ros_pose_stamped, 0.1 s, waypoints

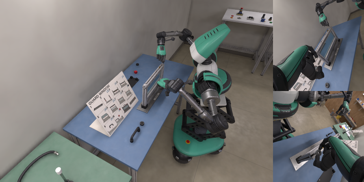R 437 -80 1023, 1 1 -100, -26 96 1, 10, tips 18 29 107, 18 64 107, 6 44 66, -10 42 58, -21 41 53. L 371 352 1071, 14 -22 -96, -51 82 -26, 20, tips 16 -22 107, 17 -71 108, 6 -44 74, -10 -40 66, -21 -39 60. Base. Camera 330 1205 1791, 19 -73 -65, -97 -25 -1
right_pose: {position: {x: 0.4375, y: -0.0803, z: 1.0234}, orientation: {x: -0.132, y: 0.991, z: 0.005, w: 0.006}}
right_gripper: {position: 0.0100}
right_thumb: {thumb_x: 0.0179, thumb_y: 0.0291, thumb_z: 0.1065}
right_index: {index_x: 0.0181, index_y: 0.0637, index_z: 0.1074}
right_middle: {middle_x: 0.0062, middle_y: 0.0445, middle_z: 0.0658}
right_ring: {ring_x: -0.0100, ring_y: 0.0417, ring_z: 0.0582}
right_little: {little_x: -0.0213, little_y: 0.0408, little_z: 0.0529}
left_pose: {position: {x: 0.3712, y: 0.3521, z: 1.0714}, orientation: {x: -0.275, y: 0.952, z: -0.128, w: 0.035}}
left_gripper: {position: 0.0199}
left_thumb: {thumb_x: 0.0162, thumb_y: -0.0224, thumb_z: 0.1068}
left_index: {index_x: 0.0167, index_y: -0.0708, index_z: 0.1080}
left_middle: {middle_x: 0.0063, middle_y: -0.0438, middle_z: 0.0741}
left_ring: {ring_x: -0.0095, ring_y: -0.0400, ring_z: 0.0656}
left_little: {little_x: -0.0212, little_y: -0.0388, little_z: 0.0597}
base: {forward: 0.0000, left: 0.0000, turn_left: 0.000}

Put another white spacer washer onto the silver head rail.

right_pose: {position: {x: 0.4366, y: -0.0789, z: 1.0195}, orientation: {x: -0.132, y: 0.990, z: 0.017, w: 0.050}}
right_gripper: {position: 0.0073}
right_thumb: {thumb_x: 0.0177, thumb_y: 0.0301, thumb_z: 0.1057}
right_index: {index_x: 0.0187, index_y: 0.0603, index_z: 0.1058}
right_middle: {middle_x: 0.0062, middle_y: 0.0446, middle_z: 0.0662}
right_ring: {ring_x: -0.0101, ring_y: 0.0418, ring_z: 0.0581}
right_little: {little_x: -0.0209, little_y: 0.0408, little_z: 0.0532}
left_pose: {position: {x: 0.3712, y: 0.3517, z: 1.0723}, orientation: {x: -0.275, y: 0.952, z: -0.128, w: 0.035}}
left_gripper: {position: 0.0200}
left_thumb: {thumb_x: 0.0165, thumb_y: -0.0217, thumb_z: 0.1065}
left_index: {index_x: 0.0167, index_y: -0.0724, index_z: 0.1080}
left_middle: {middle_x: 0.0063, middle_y: -0.0437, middle_z: 0.0737}
left_ring: {ring_x: -0.0096, ring_y: -0.0399, ring_z: 0.0655}
left_little: {little_x: -0.0216, little_y: -0.0389, little_z: 0.0588}
base: {forward: 0.0000, left: -0.0001, turn_left: 0.000}
